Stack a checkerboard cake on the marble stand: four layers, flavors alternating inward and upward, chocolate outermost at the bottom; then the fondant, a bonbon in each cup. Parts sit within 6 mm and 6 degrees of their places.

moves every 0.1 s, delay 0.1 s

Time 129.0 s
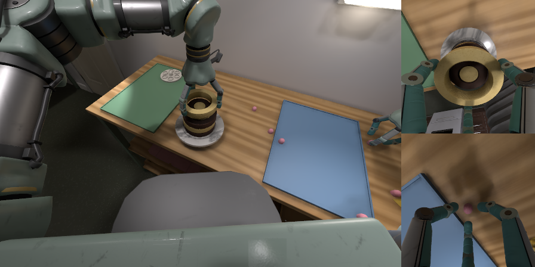C555 R675621334500600500507500400042t500471646i525514647m475515647e644552270 L501587347500600500598500480118t500568648i558466648m443467648e435525321

R499498499 L499498499
hold
R499496499 L499498499
hold
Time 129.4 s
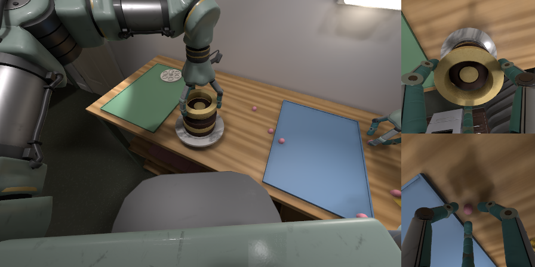C555 R675621335500600500507500400042t500471646i525514647m475515647e644552271 L501587348500600500598500480118t500568648i558467648m443467648e435526321

hold
hold
hold
L498498499
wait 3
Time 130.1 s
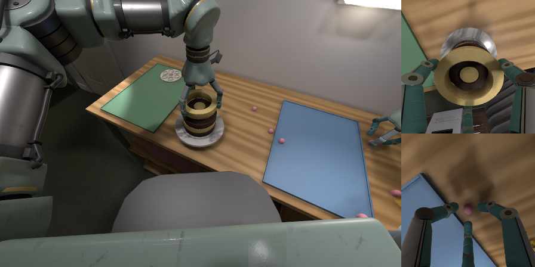C555 R675621334500600500507500400042t500471646i525514647m475515647e644552270 L501587348500600500598500480118t500568648i558467648m443467648e435526321

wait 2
L500497499
L500498499
L500501499
L500504499
L499506499
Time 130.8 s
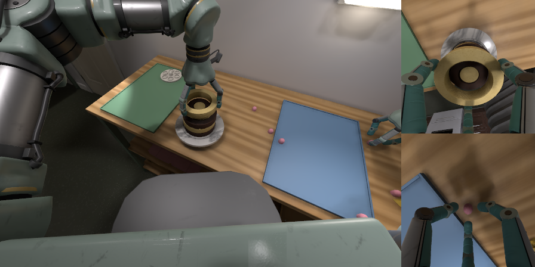C555 R675621334500600500507500400042t500471646i525514647m475515647e644552270 L501587348500600500598500480118t500568648i558467648m443467648e435526321

L499506499
L498506498
L498505498i479513501m520510501
L498505498
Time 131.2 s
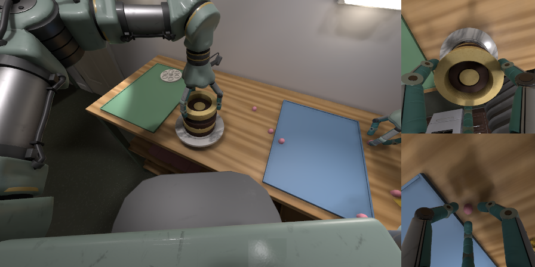C555 R675621334500600500507500400042t500471646i525514647m475515647e644552270 L501589348500600500598500480118t500568648i558467648m443467648e435527322

L499505499
L499506499
L499506499
L498506498
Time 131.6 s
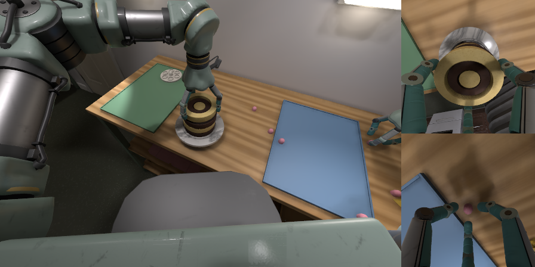C555 R675621334500600500507500400042t500471646i525514647m475515647e644552270 L501592348500600500598500480118t500568648i558467648m443467648e435529322

L498505498
hold
hold
L499499499
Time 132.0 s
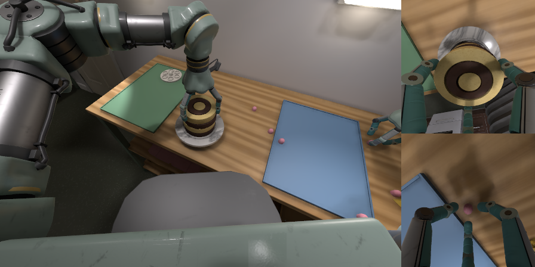C555 R675621334500600500507500400042t500471646i525514647m475515647e644552270 L501593348500600500598500480118t500568648i558467648m443467648e435530322

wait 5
R499503498 Lt500491501i487507501m512506501
R500507498 L499498499t500498500i498501500m502501500
R500510498 Lt500501500i501499500m499499500
R499508499 L500496499t500503500i502499500m498499500
